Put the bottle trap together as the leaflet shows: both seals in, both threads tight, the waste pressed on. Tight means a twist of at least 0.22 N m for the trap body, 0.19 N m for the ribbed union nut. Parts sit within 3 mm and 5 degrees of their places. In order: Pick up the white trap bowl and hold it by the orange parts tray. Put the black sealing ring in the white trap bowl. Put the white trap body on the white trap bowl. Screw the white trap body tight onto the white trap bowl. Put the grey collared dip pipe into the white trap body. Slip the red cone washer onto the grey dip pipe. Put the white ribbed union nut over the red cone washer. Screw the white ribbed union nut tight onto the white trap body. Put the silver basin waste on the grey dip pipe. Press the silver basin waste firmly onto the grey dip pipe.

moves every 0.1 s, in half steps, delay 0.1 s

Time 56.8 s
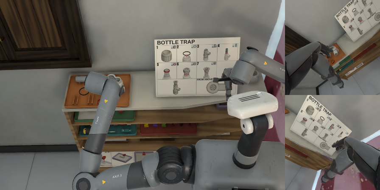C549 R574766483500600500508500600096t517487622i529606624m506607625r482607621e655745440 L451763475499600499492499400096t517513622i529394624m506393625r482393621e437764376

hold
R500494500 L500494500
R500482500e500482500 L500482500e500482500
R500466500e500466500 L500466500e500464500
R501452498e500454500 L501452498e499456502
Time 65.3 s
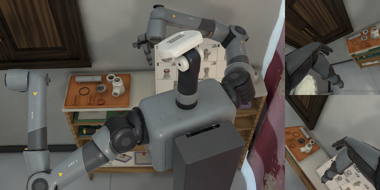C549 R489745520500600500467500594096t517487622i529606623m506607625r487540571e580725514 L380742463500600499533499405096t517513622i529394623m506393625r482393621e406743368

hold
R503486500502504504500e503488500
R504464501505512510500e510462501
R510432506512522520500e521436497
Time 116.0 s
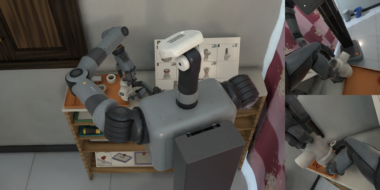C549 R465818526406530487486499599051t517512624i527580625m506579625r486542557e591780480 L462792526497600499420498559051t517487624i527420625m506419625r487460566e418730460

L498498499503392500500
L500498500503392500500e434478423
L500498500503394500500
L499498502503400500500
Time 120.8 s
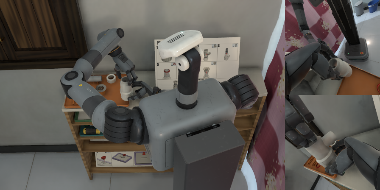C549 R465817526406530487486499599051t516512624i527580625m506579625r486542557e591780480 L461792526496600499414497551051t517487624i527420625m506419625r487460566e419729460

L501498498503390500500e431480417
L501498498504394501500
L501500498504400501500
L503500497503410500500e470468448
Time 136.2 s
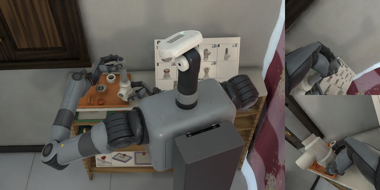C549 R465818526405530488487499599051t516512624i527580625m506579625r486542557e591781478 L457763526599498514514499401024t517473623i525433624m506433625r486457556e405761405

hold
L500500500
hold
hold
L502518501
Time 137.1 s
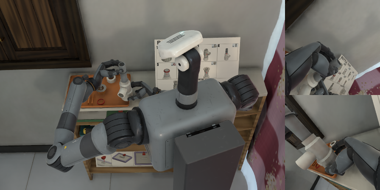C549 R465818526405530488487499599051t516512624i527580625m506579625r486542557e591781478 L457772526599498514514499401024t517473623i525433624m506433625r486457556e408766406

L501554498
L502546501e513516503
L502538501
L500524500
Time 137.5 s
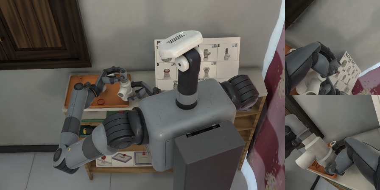C549 R465818526405530488487498599051t518512624i527580625m506578625r486542557e591781478 L457783526599498514514499401024t517473623i525433624m506433625r486457556e413772407

L501514498
hold
hold
hold
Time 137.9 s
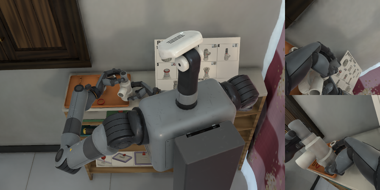C549 R465818526405530488487499599051t518512624i527580625m506578625r486542557e591781478 L458785526599498514514499401024t517473623i525433624m506433625r486457556e414773407

Lt501485496i499508498m500508497
Rt503538490i499481497m499483496 Lt500501500i500501500m500501500
Li500499500m500499500
Lt500501500i500498500m500498500
Lt500501500i500497500m500498500
Lt500502500i500497500m500497500
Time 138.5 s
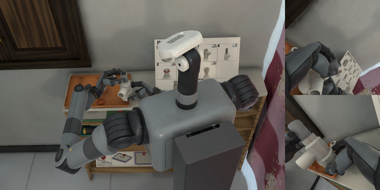C549 R465818526405530488487499599051t517512624i527580625m506579625r486542557e591781478 L458785526599498514514499401029t517476624i526431624m506431625r486457556e414773407

Lt500508500i501492500m500492500r500502504
Lt500509500i501492500m500492500r500501505
Lt500507500r500501505
Lr500501506
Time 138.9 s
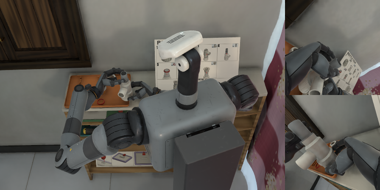C549 R465818526405530488487499599051t516512624i527580625m506579625r486542557e591781478 L458785526599498514514499401044t517483624i526423625m506423625r487458560e414773407

Lt500501500
Lr500501504
L491496498502500501500
L474486496503502503500
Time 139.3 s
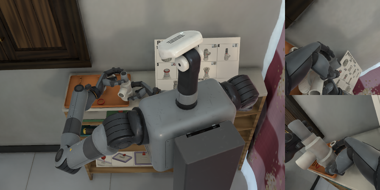C549 R465818526405530488487499599051t516512624i527580625m506579625r486542557e591781478 L458785526599498514514499401047t517485624i526422624m506422625r487459565e414773407

L454486495512510513500t500499500r500500501
L440494493529522528500
L439508495538530538500m500501500
L448518500541534541500t501493499i500503500m500504499r500500499e499482575
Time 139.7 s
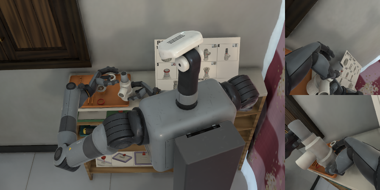C549 R465818526405530488487498599051t516512624i527580625m506579625r486542557e591781478 L449784525599508507506511401047t517485624i526421624m506422625r487460567e413771410

L458524503543536542500t500498500i500502500m500503500r500501500e501474582
L465526504545536543500t500496500i500505500m500505500e505472583
L473530504545536543500t500497500i499509500m500505500r500500501e507470577
L479534503543534542500i500505500m500505500e508468570
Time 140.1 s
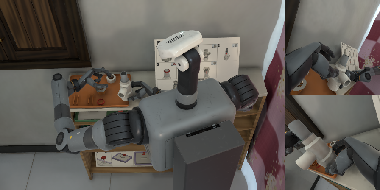C549 R465818526405530488487499599051t516512624i527580625m506579625r486542557e591781478 L438790524591539489473539412040t517481623i526424625m506425625r487460567e413767426

L480538504542534544500t500492500i499507500m500505500
L482538506542534544500t500491500m500505500
L488540505545536543500t500492500i500505500m500505500
Rt506538490i499481497m499482495 L492544503545536543500t500497500i500505500m500505500
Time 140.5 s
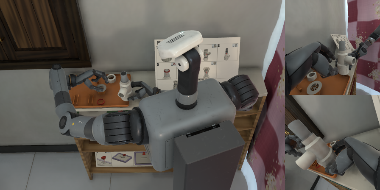C549 R465818526405530488487499599051t516512624i527580625m506579625r486542557e591781478 L433799525571569486439549438025t517474623i525433625m506432625r487460567e416760440

L493552502545534543500t500498500m500504500
L496558499543534542500t500494498i500504499m500504498r500500498
L500560497535528536500t500499500i500501500m500501500r500500499
L498552499523518525500t500497499i500502499m500502499
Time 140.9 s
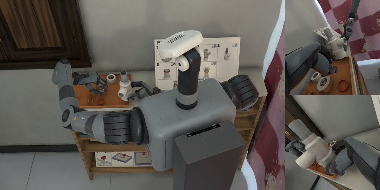C549 R465818526405530488487499599051t518512624i527580625m506579625r486542557e591781478 L431811526542591498413540473015t517469623i525438624m506438624r487460567e418759444

L500534500512510513500t501491498i500505499m500505499r500500498
L500514500t500501500i500499500m500500501r500500501
L500504500502500501500t500497500i500502500m500502500r500500499
Lt499506502i500497501m500497501r500500502
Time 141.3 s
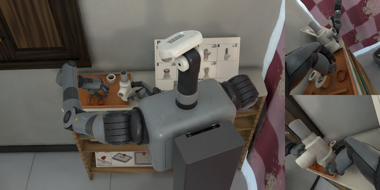C549 R465818526405530488487499599051t518512624i527580625m506579625r486542557e591781478 L430819526532595505406532485005t518463622i525441624m506441623r487460565e419761444

Lr500500501
L500504500
L500516500
L500524500
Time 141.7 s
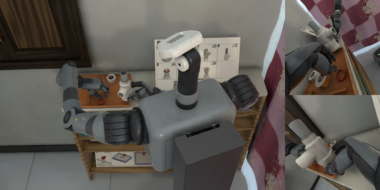C549 R465818526405530488487499599051t518512624i527580625m506579625r486542557e591781478 L430820526531595506406532485013t517468623i525438624m506438624r487460567e419761444

L502526501
L502522501
L500516500
Rt503538490i499481497m499482495 L507512498
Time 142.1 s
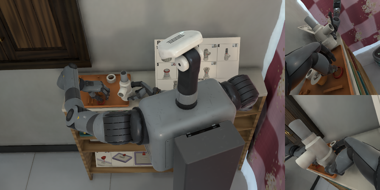C549 R465818526405530488487499599051t518512624i527580625m506579625r486542557e591781478 L430825526532595505406532485014t517468624i525438624m506438624r487460567e421761446

L518506500
L525500498
L528500498e493508484
L527500499
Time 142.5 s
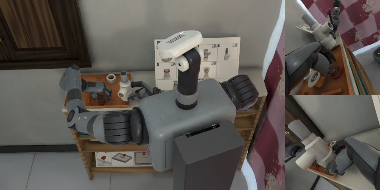C549 R465818526405530488487499599051t516512624i527580625m506579625r486542557e591781478 L433826526531595505406532485014t517468623i525438624m506438624r487460567e422763445

L525498498
L518494497500502500500t500503500i500497500m500497500
L504484498500506506500
L496480502501510511500t500505500i500495500m500495500
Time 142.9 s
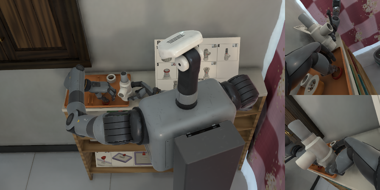C549 R465818526405530488487499599051t516512624i527580625m506579625r486542557e591781478 L439826526531595505406532486015t517469624i525438624m506437624r487460567e421764442

L493482505500516516500t500507500i501493500m500493500
L493486505500522518500t500505500i500495500m500496500
L492486503500522521500t500508500i501492500m500492500
L493488502500522521500t500504500i500497500m500497500
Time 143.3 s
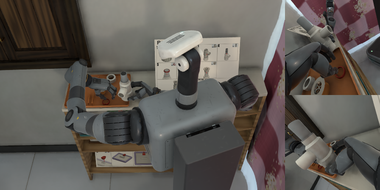C549 R465818526405530488487499599051t516512624i527580625m506579625r486542557e591781478 L437822526521598503402521497029t516476624i526431624m506431624r487460567e420761445

L494492500500522521500t500508500i501493500m500492500
L494496500500522521500t500503500i500497500m500497500
L493498502502520520500t500507500i501493500m500493500
L496498502501514514500t500511500i501489500m500489500
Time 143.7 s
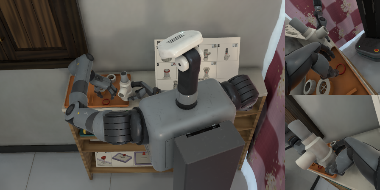C549 R465818526405530488487499599051t516512624i527580625m506579625r486542557e591781478 L435821527505600501401505513042t516483624i526424625m506424625r487460567e421758449

Lt500512500i501488500m500488500
Lm500492500
hold
hold
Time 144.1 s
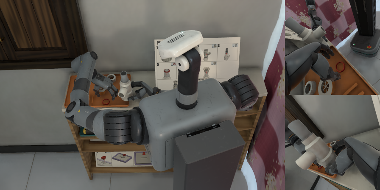C549 R465818526405530488487499599051t516512624i527580625m506579625r486542557e591781478 L434821527499600501402499519065t516494624i527412625m506412625r487460567e421757450

Li500499500m500501500
Lt500505500i500495501m500511498
Rt506538490i499481497m499482495 Lt501511500i501489501m500533482
Lt500515499i501487499m500540464
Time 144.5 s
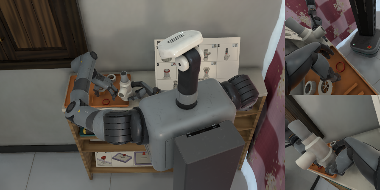C549 R465818526405530488487499599051t516512624i527580625m506579625r486542557e591781478 L434821527499600501402499519068t516498624i528407625m506418623r487460567e421757450

Lt501513498i501490498m500531459
Lm500513472
hold
Lm500501494
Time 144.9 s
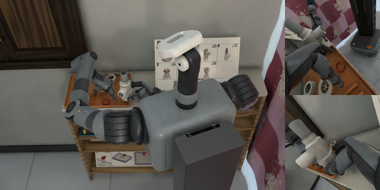C549 R465818526405530488487499599051t518512624i527580625m506579625r486542557e591781478 L434821527499600501402499519069t517512622i529398625m506456580r487460567e421757450

Lm500500495
hold
hold
hold
L498504499t500494502i500503501
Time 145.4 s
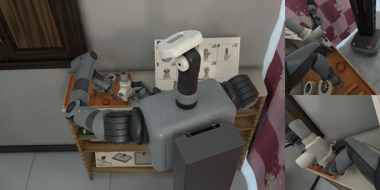C549 R465818526405530488487499599051t518512624i527580625m506579625r486542557e591781478 L434821527499600501402499519070t517513622i529397624m506456575r487460567e421757450

L498510499t500490503
Rt503538490i499481497m499482495 L498512499t500487503i500506502m500500497r500500497
L500512500t500493500i500503500m500500501r500499500
Ri499481497m499482495 L498512499t499492498i499507499m500500501r500500501
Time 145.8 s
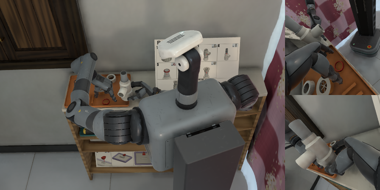C549 R465818526405530488487499599051t517512624i527580625m506579625r486542557e591781478 L433823527499600501402499519057t517502625i528402626m506456573r487460565e422757450

Ri499481497m499482495 L498510499t499493494i499508498
L498510499t500490489i499509495
L500512500i499511488
L500514500t500495492i499511485
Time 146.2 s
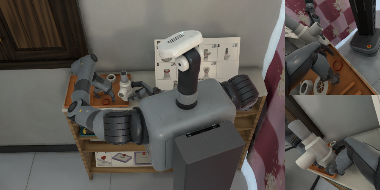C549 R465818526405530488487499599051t516512624i527580625m506579625r486542557e591781478 L433826527499600501402499519038t517490615i527416620m506456575r487460567e423758451

L500516500t500496493i500503493
L498520499t500497496i500502497
L498524499t500497499i500502500m500500499r500500499
L501520498t500499499i500502497m500501500
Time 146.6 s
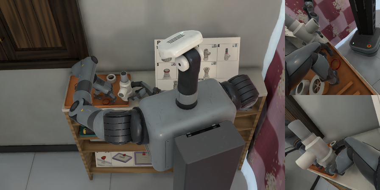C549 R465818526405530488487499599051t516512624i527580625m506579625r486542557e591781478 L433830526499600501402499519031t517486609i527421612m506456575r487460567e424758452

L503514500t500498499i500501500m500500499
L500508500t500496499i500502500m500500497r500500497
Lt500499500i500500499m500499500r500500501
Lt500497499i500503498m500500499r500500499
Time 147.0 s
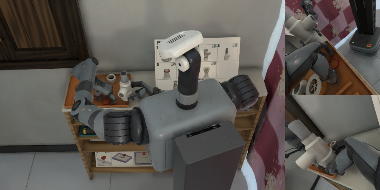C549 R465818526405530488487499599051t516512624i527580625m506579625r486542557e591781478 L433832527499600501402499519027t517483608i527423610m506456573r487460565e426759453

L498504499i500501499m500500502r500500502
Lt500493499i500506500
Lt500490500i499510501
Lt500500499i500501500
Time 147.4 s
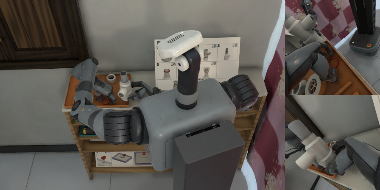C549 R465818526405530488487499599051t516512624i527580625m506579625r486542557e591781478 L433832526499600501402499519019t517478608i526428609m506456574r487460567e426759453

Lt500499499i500502499m500500497r500500497
hold
Lt501497500m500500497r500500497
Li500503500m500500497r500500497
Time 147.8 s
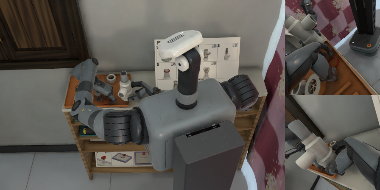C549 R465818526405530488487499599051t516512624i527580625m506579625r486542557e591781478 L433832526499600501402499519019t517478607i526429608m506456572r487460564e426759453

Lm500500497r500500497
Lt500497500m500500497r500500497
Lt500496499i500504499m500500497r500500497
L500500500m500500497r500499498
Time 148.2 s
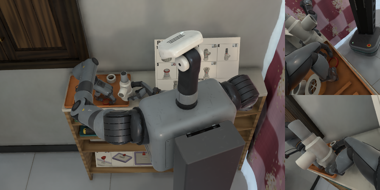C549 R465818526405530488487499599051t516512624i527580625m506579625r486542557e591781478 L433832526499600501402499519019t517478607i526429609m506456568r487460560e426759453

L500488500m500500497r500499498
L500474500
L500458500
L502444501500498500500
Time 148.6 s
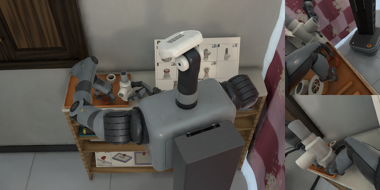C549 R465818526405530488487499599051t516512624i527580625m506579625r486542557e591781478 L433829526499600501402499519019t517478607i526429609m506456565r487459558e425759452

Rt506538490i499481497m499482495 L502418501500494500500
L504396498498492499500e460476479
L507382498498492499500
L514376499500492500500
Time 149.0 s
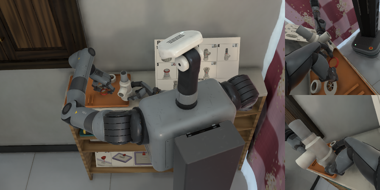C549 R465818526405530488487499599051t518512624i527580625m506579625r486542557e591781478 L434810527499600501401499515019t517478607i526429609m506456565r487459558e418756447

Rt504538490i499481497m499482495 L531378500501490498500
Ri499481497m499482495 L548386499498490499500
Ri499481497m499482495 L572402499498490499500
Ri500481497m499482495 L589422500498490499500
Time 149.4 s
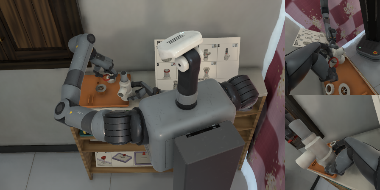C549 R465818526405530488487499599051t518512624i527580625m506579625r486542557e591781478 L441784526499600501400499508019t517478607i526429609m506456565r487459558e413750445

Ri500481497m499482495 L595452500498492499500
Ri500481497m499482495 L587480500500494497500e512502513
Ri500481497m499482495 L554510501
Ri500481497m499482495 L518526500
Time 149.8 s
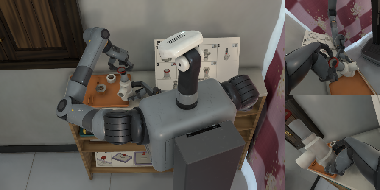C549 R465818526405530488487499599051t518512624i527580625m506579625r486542557e591781478 L461775527499600501400499502019t517478607i526429609m506456565r487459558e415750448

Rt503538490i500481497m499482495 L501522498500500500500
Ri500481497m499482495
Ri500481497m499482495
Ri500481497m499482495
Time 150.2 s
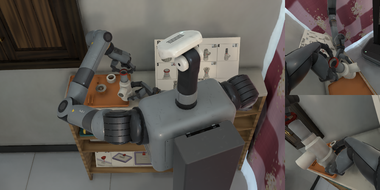C549 R465818526405530488487499599051t517512624i527580625m506579625r486542557e591781478 L461779527499600501400499502019t517478607i526429609m506456565r487459558e415751448

Rt505538490i500481497m499482495 L500500500
Ri500481497m499482495
Ri500481497m499482495 L497504500
Ri500481497m499482495 L496508505497500500500
